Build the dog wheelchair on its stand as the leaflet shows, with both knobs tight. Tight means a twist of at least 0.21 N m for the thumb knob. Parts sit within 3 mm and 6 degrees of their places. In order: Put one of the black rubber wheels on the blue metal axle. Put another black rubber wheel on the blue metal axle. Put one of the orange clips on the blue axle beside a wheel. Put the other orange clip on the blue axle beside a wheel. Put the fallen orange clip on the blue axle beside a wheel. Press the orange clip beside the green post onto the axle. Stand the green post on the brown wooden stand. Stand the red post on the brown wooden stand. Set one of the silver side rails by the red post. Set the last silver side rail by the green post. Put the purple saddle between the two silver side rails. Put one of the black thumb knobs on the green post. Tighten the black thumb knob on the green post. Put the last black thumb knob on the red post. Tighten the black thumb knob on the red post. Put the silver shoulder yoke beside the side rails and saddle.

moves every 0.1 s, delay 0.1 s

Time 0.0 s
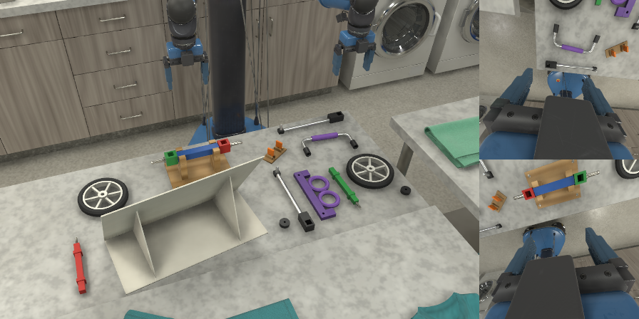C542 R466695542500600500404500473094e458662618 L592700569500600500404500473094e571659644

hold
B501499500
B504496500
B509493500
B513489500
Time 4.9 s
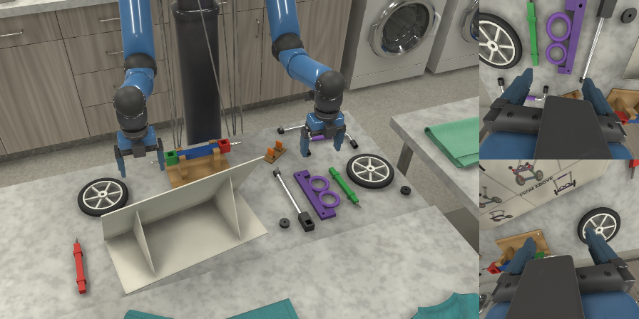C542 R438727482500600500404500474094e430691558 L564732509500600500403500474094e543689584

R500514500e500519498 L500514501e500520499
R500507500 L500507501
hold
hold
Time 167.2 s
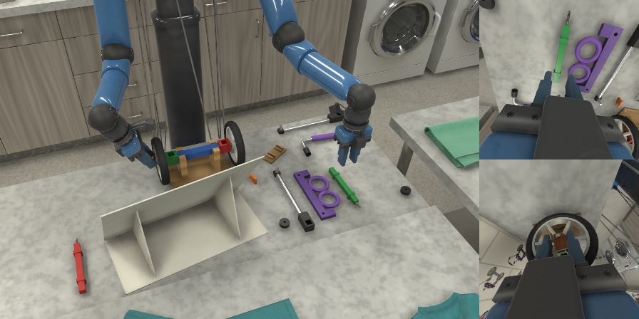C542 R439744511542588523467491594030e409691578 L585740507500600501407500464028e542674573

R500499499502500501500
R500500500
R500500501501500500500
hold
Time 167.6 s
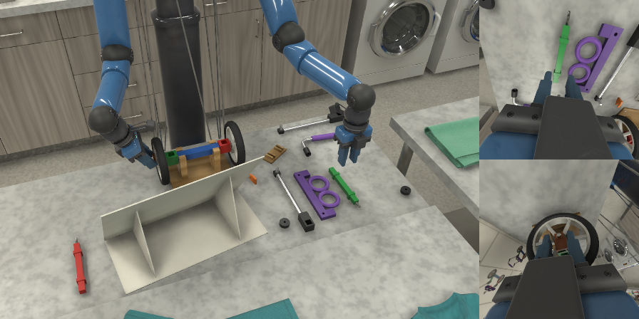C542 R439744511541588525467488594030e409691576 L585740507500600501407500464028e542674573

hold
hold
R500500500
R500501500
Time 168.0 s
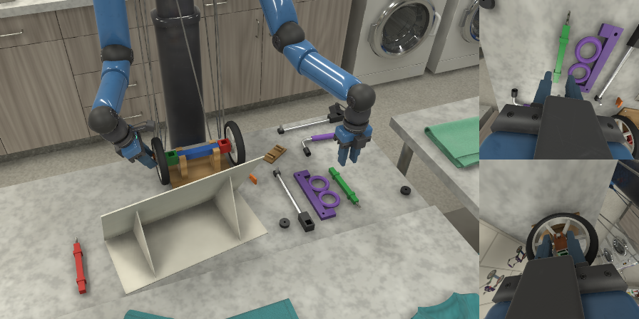C542 R439743511541587526467488594030e409691576 L585740507500600501407500464028e542674573

hold
R500502500
R500503501
R500503501
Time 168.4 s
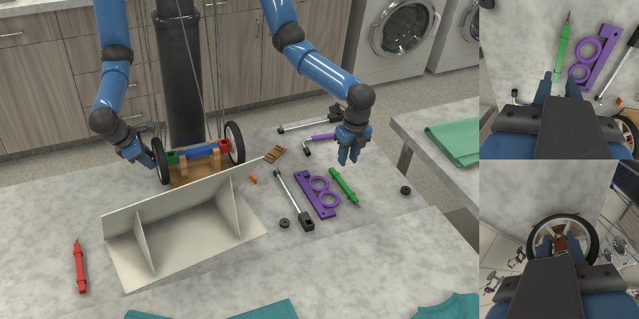C542 R439744511541587526467488594030e409691576 L585740507500600501407500464028e542674573

R500503501
R500503501
R500502501
R501502501
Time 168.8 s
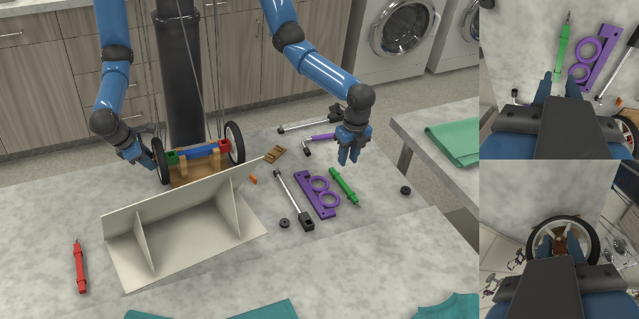C542 R439746511541587526467488594030e409691576 L585740507500600501407500464028e542674573

R500502501
R500502500
R500502500
hold
